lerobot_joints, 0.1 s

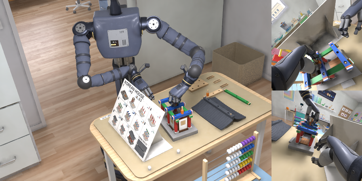R joints 49 2 -110 112 -16 -88 112, 329 171 120, 26 40 -88, 92 17 35, 31, tips 15 24 124, 24 70 126, 6 70 126, -10 40 66, -21 39 60. L joints 26 53 -21 95 90 -79 -52, 490 304 176, -3 -5 -100, -35 94 -3, 9, tips 15 -34 124, 25 -58 126, 6 -57 125, -10 -41 60, -22 -40 55. Torso joints 750. Base. Camera 1990 133 1263, -84 -3 -55, 3 100 -9
{"right_j1.pos": 49.2, "right_j2.pos": 2.4, "right_j3.pos": -109.5, "right_j4.pos": 112.0, "right_j5.pos": -15.5, "right_j6.pos": -88.3, "right_j7.pos": 111.8, "right_grip.pos": 33, "right_thumb_x.pos": 14.7, "right_thumb_y.pos": 23.7, "right_thumb_z.pos": 124.2, "right_index_x.pos": 23.6, "right_index_y.pos": 70.0, "right_index_z.pos": 125.6, "right_middle_x.pos": 6.3, "right_middle_y.pos": 70.2, "right_middle_z.pos": 125.5, "right_ring_x.pos": -10.0, "right_ring_y.pos": 40.4, "right_ring_z.pos": 66.2, "right_little_x.pos": -20.9, "right_little_y.pos": 38.7, "right_little_z.pos": 59.8, "left_j1.pos": 25.8, "left_j2.pos": 53.4, "left_j3.pos": -20.7, "left_j4.pos": 94.8, "left_j5.pos": 90.1, "left_j6.pos": -79.0, "left_j7.pos": -52.4, "left_grip.pos": 9, "left_thumb_x.pos": 15.2, "left_thumb_y.pos": -33.9, "left_thumb_z.pos": 124.3, "left_index_x.pos": 24.5, "left_index_y.pos": -57.8, "left_index_z.pos": 126.2, "left_middle_x.pos": 6.1, "left_middle_y.pos": -57.4, "left_middle_z.pos": 124.5, "left_ring_x.pos": -9.6, "left_ring_y.pos": -41.5, "left_ring_z.pos": 60.3, "left_little_x.pos": -21.6, "left_little_y.pos": -40.5, "left_little_z.pos": 54.8, "t1.pos": 750.0, "forward.pos": 0.0, "left.pos": 0.0, "turn_left.pos": 0.0}

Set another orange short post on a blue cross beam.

{"right_j1.pos": 49.2, "right_j2.pos": 2.3, "right_j3.pos": -109.5, "right_j4.pos": 112.0, "right_j5.pos": -15.5, "right_j6.pos": -88.3, "right_j7.pos": 111.8, "right_grip.pos": 33, "right_thumb_x.pos": 14.9, "right_thumb_y.pos": 23.8, "right_thumb_z.pos": 124.2, "right_index_x.pos": 23.6, "right_index_y.pos": 70.5, "right_index_z.pos": 125.6, "right_middle_x.pos": 6.2, "right_middle_y.pos": 70.2, "right_middle_z.pos": 125.5, "right_ring_x.pos": -10.0, "right_ring_y.pos": 40.5, "right_ring_z.pos": 65.9, "right_little_x.pos": -20.7, "right_little_y.pos": 38.6, "right_little_z.pos": 59.8, "left_j1.pos": 25.8, "left_j2.pos": 53.4, "left_j3.pos": -20.7, "left_j4.pos": 94.8, "left_j5.pos": 90.1, "left_j6.pos": -79.0, "left_j7.pos": -52.4, "left_grip.pos": 0, "left_thumb_x.pos": 15.7, "left_thumb_y.pos": -35.3, "left_thumb_z.pos": 123.8, "left_index_x.pos": 24.0, "left_index_y.pos": -56.3, "left_index_z.pos": 125.7, "left_middle_x.pos": 6.1, "left_middle_y.pos": -56.8, "left_middle_z.pos": 123.9, "left_ring_x.pos": -9.7, "left_ring_y.pos": -41.0, "left_ring_z.pos": 60.0, "left_little_x.pos": -21.4, "left_little_y.pos": -40.5, "left_little_z.pos": 54.9, "t1.pos": 750.0, "forward.pos": 0.0, "left.pos": 0.1, "turn_left.pos": 0.0}
